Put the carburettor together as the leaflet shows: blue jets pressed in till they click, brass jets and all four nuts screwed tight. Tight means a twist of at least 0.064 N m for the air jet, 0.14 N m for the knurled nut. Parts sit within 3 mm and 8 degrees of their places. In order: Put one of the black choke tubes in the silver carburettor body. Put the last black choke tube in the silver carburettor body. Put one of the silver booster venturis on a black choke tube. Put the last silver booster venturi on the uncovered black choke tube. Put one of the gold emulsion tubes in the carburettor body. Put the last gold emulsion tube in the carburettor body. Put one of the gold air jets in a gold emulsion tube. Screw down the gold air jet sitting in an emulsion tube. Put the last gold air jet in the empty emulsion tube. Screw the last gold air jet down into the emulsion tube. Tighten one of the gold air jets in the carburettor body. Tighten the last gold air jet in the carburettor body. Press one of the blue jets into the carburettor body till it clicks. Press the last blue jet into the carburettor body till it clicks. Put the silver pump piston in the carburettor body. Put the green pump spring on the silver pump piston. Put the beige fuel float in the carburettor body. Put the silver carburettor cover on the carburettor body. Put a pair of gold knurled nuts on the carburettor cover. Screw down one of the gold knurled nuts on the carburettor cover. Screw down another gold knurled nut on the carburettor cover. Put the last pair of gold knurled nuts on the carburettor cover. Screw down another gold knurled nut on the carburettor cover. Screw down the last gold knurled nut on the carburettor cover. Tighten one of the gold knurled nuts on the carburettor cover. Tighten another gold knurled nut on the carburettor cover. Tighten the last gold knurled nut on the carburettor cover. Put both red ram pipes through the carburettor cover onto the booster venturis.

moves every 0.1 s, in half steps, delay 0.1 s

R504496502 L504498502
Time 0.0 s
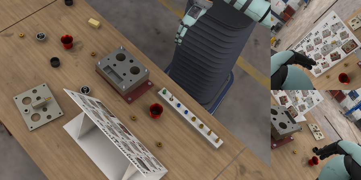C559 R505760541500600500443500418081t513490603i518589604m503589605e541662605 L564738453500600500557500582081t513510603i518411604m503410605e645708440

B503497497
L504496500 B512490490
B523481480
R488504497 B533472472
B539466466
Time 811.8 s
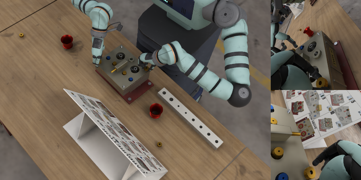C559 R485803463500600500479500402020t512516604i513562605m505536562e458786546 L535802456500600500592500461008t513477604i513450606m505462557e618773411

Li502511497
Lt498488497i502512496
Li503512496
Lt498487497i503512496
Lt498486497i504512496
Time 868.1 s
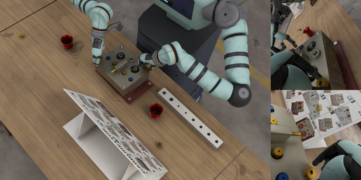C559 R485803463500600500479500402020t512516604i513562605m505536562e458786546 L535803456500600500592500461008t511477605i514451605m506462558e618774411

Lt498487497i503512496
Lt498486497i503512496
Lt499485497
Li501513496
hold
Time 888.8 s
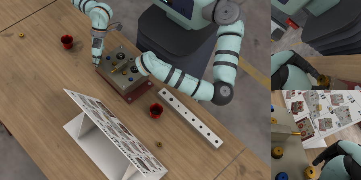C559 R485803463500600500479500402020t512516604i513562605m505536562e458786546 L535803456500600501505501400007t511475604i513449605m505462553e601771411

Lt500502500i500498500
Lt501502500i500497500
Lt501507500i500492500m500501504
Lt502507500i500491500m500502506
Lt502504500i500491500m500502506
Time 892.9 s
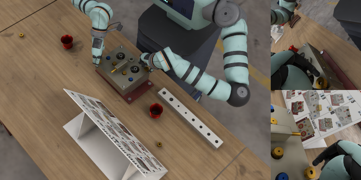C559 R485803463500600500479500402020t512516604i513562605m505537562e458786546 L536803456500600500570500429013t513478604i513442605m505464562e616771410

Lt500496500i500504500
Lt500499500
Lt500501500i500504500
L500498502i500504500
Li500504500
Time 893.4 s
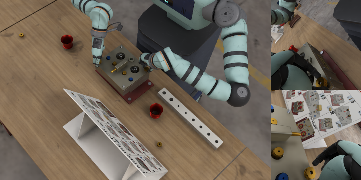C559 R485803463500600500479500402020t512516604i513562605m505537562e458786546 L536803456500600500570500429010t513478605i513447605m505464562e616771410

Li500504500
Lt500495499i500503499
Lt501489498i501508497m500500498
Lt501491498m500500497
Lt501491498
Lm500500497
Lm500500497
hold
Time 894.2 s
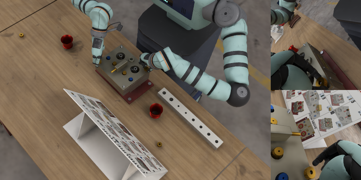C559 R485803463500600500479500402020t512516604i513562605m505537562e458786546 L536803456500600500570500429007t512476604i513449605m505463558e616771410

hold
L502496502500508500500m500500497
L502496502500514500500
L500498500500510500500
Li501508498m500499498
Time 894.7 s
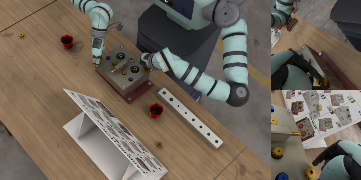C559 R485803463500600500479500402020t512516604i513562605m505537562e458786546 L536803456500600500565500424007t513476604i513449605m505463555e615771410

hold
hold
L502498502500508500500
L502498502500514500500
L502498502500510500500
hold
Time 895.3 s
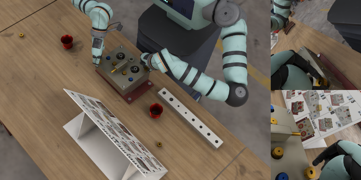C559 R485803463500600500478500402020t512516604i513562605m505537562e458786546 L536803456500600500560500420007t513475604i513448605m505462553e614771410

hold
L502498502498508500500
L502498502500514500500
L502498502500510500500
hold
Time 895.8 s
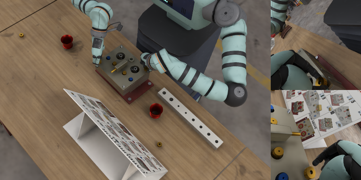C559 R485803463500600500479500402020t512516604i513562605m505537562e458786546 L536803456500600500554500416007t514475604i513448605m505462553e613771410

hold
L500498502500508500500t498493498
L500498502500514500500t499492498i502509497
L500498502500510500500
Lt498492498
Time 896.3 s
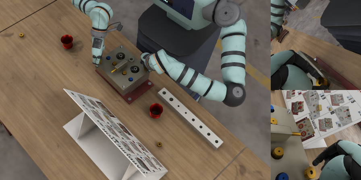C559 R485803463500600500479500402020t512516604i513562605m505537562e458786546 L536803456500600500549500413007t514475604i513449605m505462553e611771410

L502498502t498490497i501510496
Lt498488496i502512496
L502498502500502500500t498485495i502515494
L502498502500508500500t499483495i503516494
L502498502500514500500t499483494i503518493
L500496502500510500500
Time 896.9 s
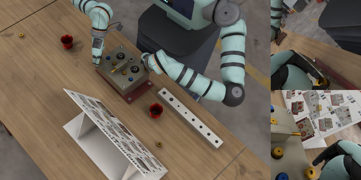C559 R485803463500600500479500402020t512516604i513562605m505537562e458786546 L536803456500600500545500410006t514474604i513449605m505462553e610771410

L500496502500504500500
hold
hold
L500498502500508500500
L500498502500514500500
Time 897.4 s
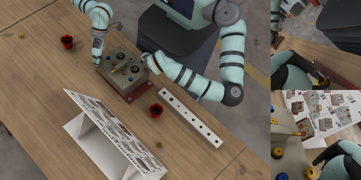C559 R485803463500600500479500402020t512516604i513562605m505537562e458786546 L536803456500600500540500408006t515474604i513449605m505462553e609771410

L500496502500512500500
Lt496483494
L502498502
hold
hold
L502496502498508500500
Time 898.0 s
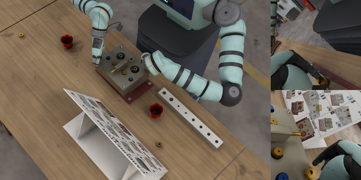C559 R485803463500600500479500402020t512516604i513562605m505537562e458786546 L536803456500600501535500406006t515474604i513449605m505462553e608771410

L502496502498514500500
L502498502500510500500
hold
hold
L500496502500508500500
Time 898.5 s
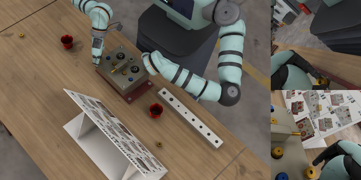C559 R485803463500600500479500402020t512516604i513562605m505537562e458786546 L536803456500600500529500404006t515474604i513449605m505462553e607770410

L500496502500516500500t495484494
L500496502500512500500
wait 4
Lt493483494
hold
hold
L500496502500510500500
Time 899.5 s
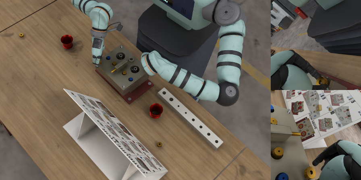C559 R485803463500600500479500402020t512516604i513562605m505537562e458786546 L536803456500600500522500402006t515475604i513449605m505462553e605770410

L502496502500516500500
hold
L500496504500504500500
hold
hold
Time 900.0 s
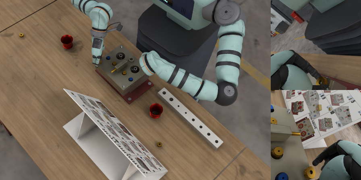C559 R485803463500600500479500402020t512516604i513562605m505537562e458786546 L536803456500600501515500401007t515475604i513449605m505462553e604770410

L500496502498510500500t492483494i503519492
L500498502498516500500
hold
L496496502500504500500
hold
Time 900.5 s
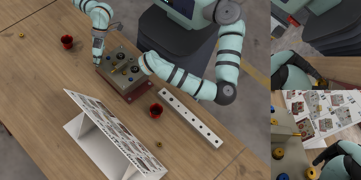C559 R486803463500600500479500402020t512516604i513562605m505537562e458786546 L536803456500600500509500400006t513475604i513450605m505462553e602769411

hold
L494498503500508500500
L494498503500514500500
L494496503500512500500
hold
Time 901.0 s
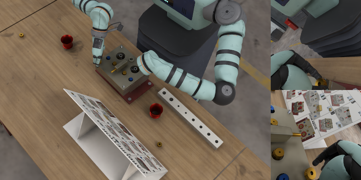C559 R486803463500600500479500402020t512516604i513562605m505537562e458786546 L536803456501600500502500400006t513475604i513451605m505462553e601769411

hold
L498498502500500500500
hold
hold
hold
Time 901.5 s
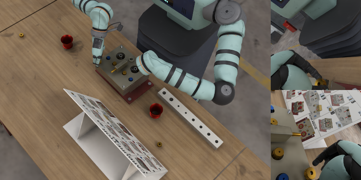C559 R485803463500600500479500402020t512516604i513562605m505537562e458786546 L536803456501600500501500400006t513475604i515451605m505462553e601769411

Lt496485495i503514495
Lt497494498i501506498
Lt500501500i499500500
Li499499500
Lt499502500i499498500
Lt498502500i500498500
Lt498504500i500495500
Lt497507500i499490500m500501504
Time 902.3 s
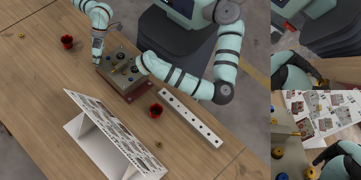C559 R485803463500600500478500402020t512516604i513562605m505537562e458786546 L536803456501600500501500400011t515478605i513448605m505462553e601769411

Lt498507500i499492500m500501503
Lt499503500m500500505
Lm500500505
Lt500499500i500499500m500500505
Lt500499500m500500504
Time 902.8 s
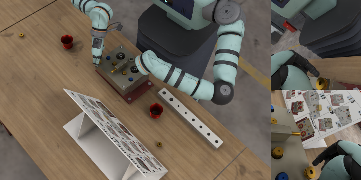C559 R485803463500600500479500402020t512516604i513562605m505537562e457786546 L536803457501600500501500400020t513484605i513439605m505463559e600769411

hold
hold
hold
L502496502500498500500
L502498500498494500500
L500498500498492502500
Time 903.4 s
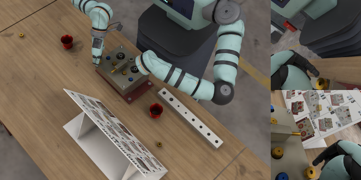C559 R485803463500600500479500402020t512516604i513562605m505537562e458786546 L536803456501600500503500400020t513483605i513438605m505463562e601769411

L500498500500492502500
L502498500500492500500
L502498500500492500500
L500498502500492500500
L500498502500492500500
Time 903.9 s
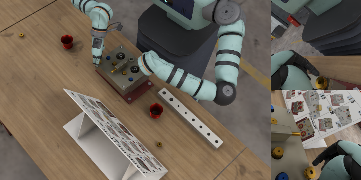C559 R485803463500600500479500402020t512516604i513562605m505537562e458786546 L536803456500600500511500401020t513483605i513438605m505463562e603769411

L500496502500492500500
L500496502500492500500
L502498502500492500500
L502498502500492500500
L502498502500492500500
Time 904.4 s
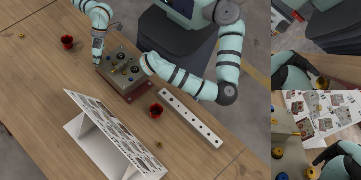C559 R485803463500600500479500402020t512516604i513562605m505537562e458786546 L536803456501600500518500402020t513483605i513438605m505463562e604770410

L502498502500492502500
L502496502500492502500
L502496500500492500500
L500498500500492500500
L500498502500492500500
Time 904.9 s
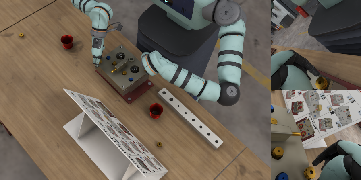C559 R485803463500600500479500402020t512516604i513562605m505537562e458786546 L536803456500600500526500403020t513483605i513438605m505463562e606770410

L502496502500492500500
L502496502500492500500
L502498502500490500500
L502496502500490500500
L502496500500492500500
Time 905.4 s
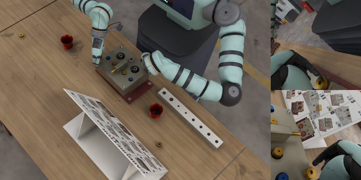C559 R485803463500600500479500402020t512516604i513562605m505537562e458786546 L536803456500600500534500406020t513483605i513438605m505463562e608770410

L500498500500492500500
L500498502500492500500
L500498502500492500500
L500496502500492500500
L502496502500492500500
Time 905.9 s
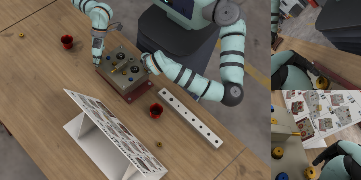C559 R485803463500600500479500402020t512516604i513562605m505537562e458786546 L536803456500600501541500409020t513483605i513438605m505463562e610770410

L502496502498492500500
L500496502498492502500
L500496502500492502500
L500498500500492500500
L500498500500492500500
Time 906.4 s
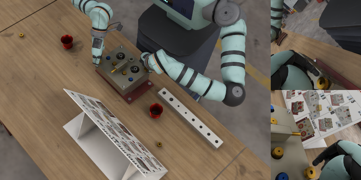C559 R485803463500600500479500402020t512516604i513562605m505537562e458786546 L535803456500600500548500412020t513483605i513438605m505463562e611770410

L500498502500492500500
L502498502500492500500
L502498502500492500500
L502498502500492500500
L502498502500492500500
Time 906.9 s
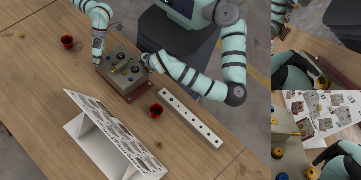C559 R485803463500600500479500402020t512516604i513562605m505537562e458786546 L535803456500600500555500416020t513483605i513438605m505463562e613770410

L502498502500492500500
L502498502500492500500
L502498502500492500500
L500498502500492500500
L500498502500492500500
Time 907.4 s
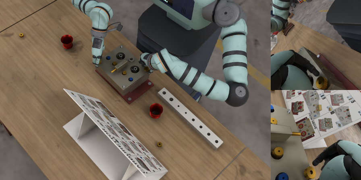C559 R485803463500600500479500402020t512516604i513562605m505537562e458786546 L536803456500600500561500421020t513483605i513438605m505463562e614770410

L500498502500492500500
L500496502500492500500
L500496502500492500500
L500496500498492502500
L502498500500490502500
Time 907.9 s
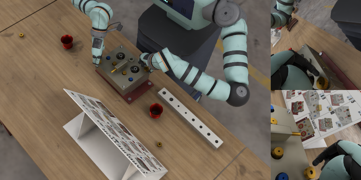C559 R485803463500600500479500402020t512516604i513562605m505537562e458786546 L535803456499600500567500426020t513483605i513438605m505463562e615769410

L502498502500490500500
L502498502500492500500
L500496502500492500500
L500496502500492500500
L502496502500492500500
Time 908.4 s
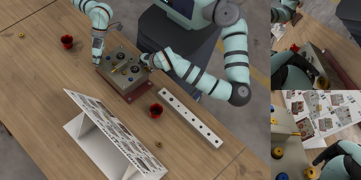C559 R485803463500600500479500402020t512516604i513562605m505537562e458786546 L535803456499600500573501432020t513483605i513438605m505463562e616769410

L502498500500492500500
L500498500500492500500
L500498502500492500500
L502498504500492500500
L502498504500492500500
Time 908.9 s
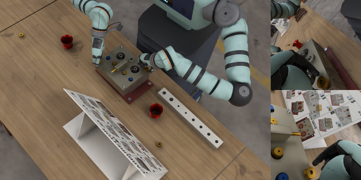C559 R485803463500600500479500402020t512516604i513562605m505537562e458786546 L535803456500600500578501438020t513483605i513438605m505463562e617769410

L500496502498492500500
L500496500500492500500
L500496500500492500500
L500498502500492500500
hold
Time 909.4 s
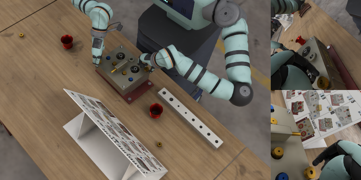C559 R485803463500600500479500402020t512516604i513562605m505537562e458786546 L535803456500600500583500444020t513483605i513438605m505463562e618769410

L500498502500498502500
L500496502
L502496502500498500500
hold
hold
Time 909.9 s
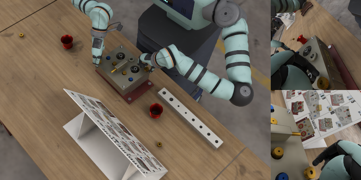C559 R485803463500600500479500402020t512516604i513562605m505537562e458786546 L535803456499600500584501445020t513483605i513438605m505463562e618769410

L500500502t500497500i500502500
Lt500494500i500504500
L502500504i500504500
Lt500495500i500504500
Lt500498500i500504500
